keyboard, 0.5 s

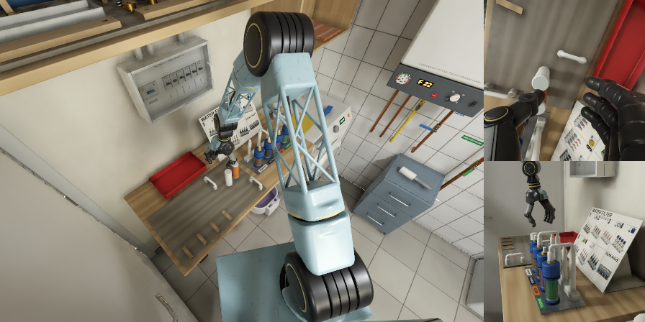R -111 850 676, -15 99 4, -88 -15 44, 65, tips 0 -45 176, 30 43 178, 0 43 178, -30 43 178. Camera 1045, 0 78 62, 100 0 0

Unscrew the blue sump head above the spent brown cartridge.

> d47 r15 w25 k1 e52 l1
